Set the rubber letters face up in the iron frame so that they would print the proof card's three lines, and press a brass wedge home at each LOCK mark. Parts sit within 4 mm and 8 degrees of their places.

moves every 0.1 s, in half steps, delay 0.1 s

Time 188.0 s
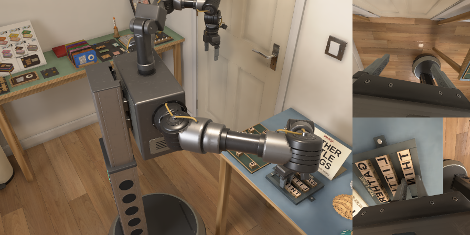C539 R597765463500600500415500447023e579667412 L537715649500600500536500407110e477640652

hold
hold
R500500498500500500514
R500500498500500500508
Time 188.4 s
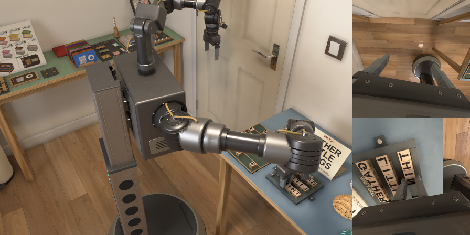C539 R597765463500600500415500447023e579667412 L537715649500600500536500407110e477640652

hold
R500500500
hold
hold
hold
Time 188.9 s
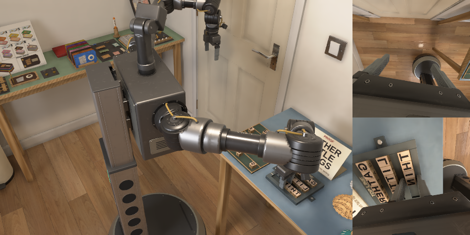C539 R597765462500600500415500447031e579667412 L537715649500600500536500407110e477640652

R500496500
R500490500
R500474500
R496458504
R484456518
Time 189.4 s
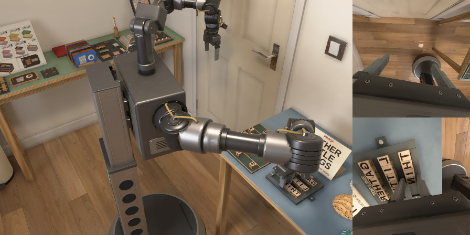C539 R597762463500600500415500447031e578664412 L537715649500600500536500407110e477640652

R469464535500498500500
R450480559498496500500
R436492579498496500500e523488566
R427498590500496500500e524494580
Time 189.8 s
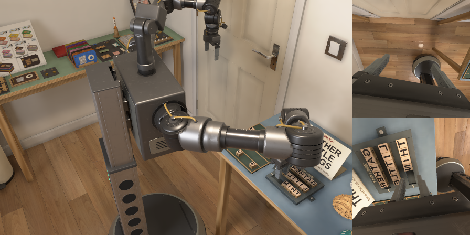C539 R590756471500600500416500446031e581661420 L537715649500600500536500407110e477639652

R423500592500494500500e523496588
R422502588e518500601
R425500590500496502500e513498607
R425500590502494502500e507500608
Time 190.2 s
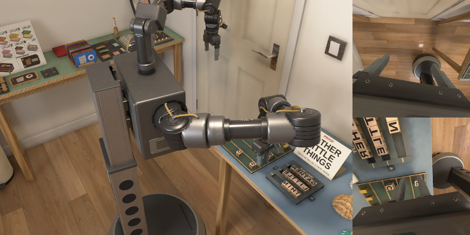C539 R574756490500600499418500443031e585660440 L537715649500600500536500407110e477640652

R426500586502494500500
R439504571500496500500
R455508553
R477508528
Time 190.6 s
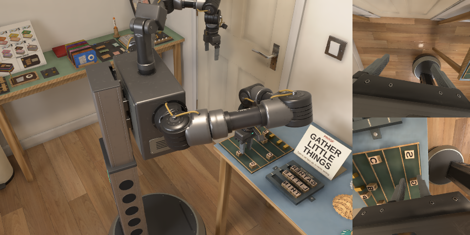C539 R560756507500600500420500440031e585661460 L537715649500600500536500407110e477640652

R493506509
R500504500
hold
hold
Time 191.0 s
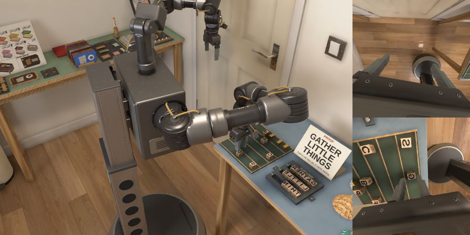C539 R558757509500600500420500440031e585662461 L537715649500600500536500407110e477640652

hold
R500512500
R500526500
R500534498500498500500
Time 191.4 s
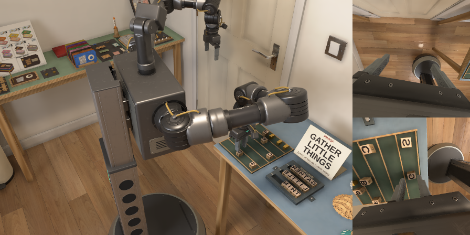C539 R558759509500600500420500440031e585664462 L537715649500600500536500407110e477640652

R500534498
R500528500
R500520502
hold
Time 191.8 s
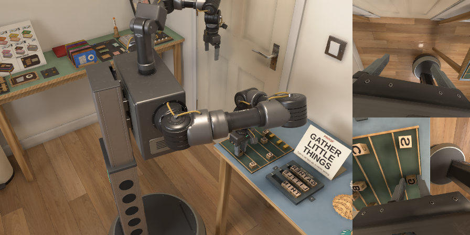C539 R559765509500600500420500440031e585669462 L537715649500600500536500407110e477640652

hold
hold
R500500498500500500469
hold
hold
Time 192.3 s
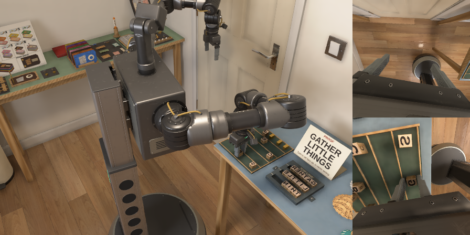C539 R558766509500600500420500440029e585670462 L537715649500600500536500407110e477640652

hold
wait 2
R498498500
R498494500
R500482500
